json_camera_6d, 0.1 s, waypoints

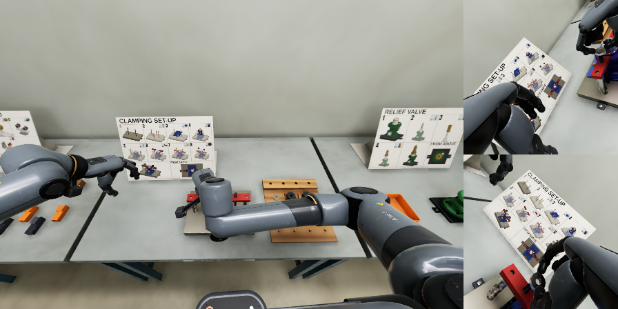R -104 127 596, -8 57 81, -37 -78 51, 10, tips 17 27 108, 25 62 109, 6 45 64, -14 43 58. L -346 93 550, 0 68 73, -47 64 -60, 57, tips 17 -10 124, 27 -84 125, 6 -84 125, -13 -40 67. Base. Head -4 47. Camera 688, 0 -68 -73
{"right": {"position": [-0.104, 0.127, 0.596], "rotation": [-0.927, 0.261, -0.270, -0.368, -0.775, 0.513], "gripper": 0.010, "thumb": [0.017, 0.027, 0.108], "index": [0.025, 0.062, 0.109], "middle": [0.006, 0.045, 0.064], "ring": [-0.014, 0.043, 0.058]}, "left": {"position": [-0.346, 0.093, 0.550], "rotation": [0.882, 0.343, -0.323, -0.471, 0.643, -0.604], "gripper": 0.057, "thumb": [0.017, -0.010, 0.124], "index": [0.027, -0.084, 0.125], "middle": [0.006, -0.084, 0.125], "ring": [-0.013, -0.040, 0.067]}, "base": [0.000, 0.000, 0.000], "head": [-0.064, 0.819]}

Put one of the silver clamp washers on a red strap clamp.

{"right": {"position": [-0.106, 0.131, 0.597], "rotation": [-0.929, 0.261, -0.263, -0.364, -0.776, 0.516], "gripper": 0.000, "thumb": [0.018, 0.033, 0.106], "index": [0.024, 0.056, 0.106], "middle": [0.006, 0.045, 0.065], "ring": [-0.013, 0.042, 0.058]}, "left": {"position": [-0.347, 0.093, 0.550], "rotation": [0.882, 0.342, -0.323, -0.471, 0.643, -0.604], "gripper": 0.057, "thumb": [0.017, -0.009, 0.124], "index": [0.027, -0.084, 0.125], "middle": [0.006, -0.084, 0.125], "ring": [-0.013, -0.040, 0.067]}, "base": [0.000, 0.000, 0.000], "head": [-0.081, 0.822]}
